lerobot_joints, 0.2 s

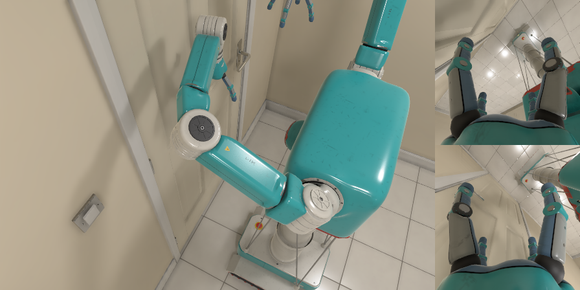R joints -2 147 28 98 -30 96 117, 313 -326 1382, 0 0 -100, 0 100 0, 126, tips 0 -73 123, 72 0 123, 0 72 123, -72 0 123. L joints 113 33 -71 81 -65 101 -15, 418 28 1292, 0 0 -100, 0 -100 0, 126, tips 0 73 123, 73 0 123, 0 -73 123, -73 0 123. Torso joints 555. Camera 85 640 2009, 26 -50 -82, -89 -46 0
{"right_j1.pos": -1.6, "right_j2.pos": 146.7, "right_j3.pos": 27.6, "right_j4.pos": 98.2, "right_j5.pos": -30.2, "right_j6.pos": 95.9, "right_j7.pos": 117.3, "right_grip.pos": 100, "right_thumb_x.pos": 0.0, "right_thumb_y.pos": -72.5, "right_thumb_z.pos": 123.2, "right_index_x.pos": 72.3, "right_index_y.pos": 0.0, "right_index_z.pos": 123.3, "right_middle_x.pos": 0.0, "right_middle_y.pos": 72.3, "right_middle_z.pos": 123.3, "right_ring_x.pos": -72.3, "right_ring_y.pos": 0.0, "right_ring_z.pos": 123.3, "left_j1.pos": 113.2, "left_j2.pos": 33.2, "left_j3.pos": -71.0, "left_j4.pos": 80.5, "left_j5.pos": -65.0, "left_j6.pos": 100.7, "left_j7.pos": -15.0, "left_grip.pos": 100, "left_thumb_x.pos": 0.0, "left_thumb_y.pos": 72.7, "left_thumb_z.pos": 123.1, "left_index_x.pos": 72.8, "left_index_y.pos": 0.0, "left_index_z.pos": 123.1, "left_middle_x.pos": 0.0, "left_middle_y.pos": -72.8, "left_middle_z.pos": 123.1, "left_ring_x.pos": -72.8, "left_ring_y.pos": 0.0, "left_ring_z.pos": 123.1, "t1.pos": 555.0}

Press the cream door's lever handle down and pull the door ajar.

{"right_j1.pos": -1.6, "right_j2.pos": 146.6, "right_j3.pos": 27.5, "right_j4.pos": 98.3, "right_j5.pos": -30.3, "right_j6.pos": 95.9, "right_j7.pos": 117.3, "right_grip.pos": 100, "right_thumb_x.pos": 0.0, "right_thumb_y.pos": -71.5, "right_thumb_z.pos": 123.2, "right_index_x.pos": 71.4, "right_index_y.pos": 0.0, "right_index_z.pos": 123.3, "right_middle_x.pos": 0.0, "right_middle_y.pos": 71.4, "right_middle_z.pos": 123.3, "right_ring_x.pos": -71.4, "right_ring_y.pos": 0.0, "right_ring_z.pos": 123.3, "left_j1.pos": 113.1, "left_j2.pos": 33.3, "left_j3.pos": -71.0, "left_j4.pos": 80.8, "left_j5.pos": -65.0, "left_j6.pos": 100.6, "left_j7.pos": -14.9, "left_grip.pos": 100, "left_thumb_x.pos": 0.0, "left_thumb_y.pos": 71.7, "left_thumb_z.pos": 123.1, "left_index_x.pos": 71.8, "left_index_y.pos": 0.0, "left_index_z.pos": 123.1, "left_middle_x.pos": 0.0, "left_middle_y.pos": -71.8, "left_middle_z.pos": 123.1, "left_ring_x.pos": -71.8, "left_ring_y.pos": 0.0, "left_ring_z.pos": 123.1, "t1.pos": 555.0}
